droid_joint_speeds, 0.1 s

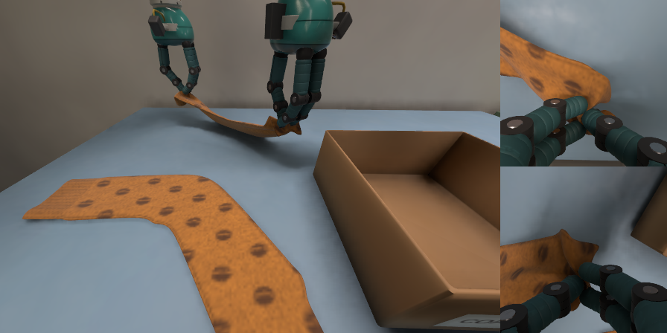R joints 96 35 -67 95 -97 94 42, 467 -6 90, 0 0 -100, -80 -60 0, 0, tips 0 -9 147, 12 4 148, -12 3 147. L joints 114 52 -109 61 -63 71 122, 626 250 95, 0 0 -100, -9 100 0, 0, tips 0 7 147, 12 -5 148, -12 -5 148. Torso joints 439. Base. Head 9 37. Camera 190 13 191, 79 12 -61, 15 -99 0

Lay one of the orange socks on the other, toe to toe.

[0.07, 0.41, 0.19, 0.27, 0.25, 0.18, -0.43, 1.00, 0.000, 0.054, -0.053, 0.000, -0.043, -0.044, 0.000, -0.045, -0.037, 0.48, 0.10, -0.25, 0.64, 0.18, -0.01, 0.81, 1.00, 0.000, -0.045, -0.043, 0.000, 0.044, -0.033, 0.000, 0.044, -0.034, 0.005, 0.000, 0.000, 0.00, 0.00, 0.00]
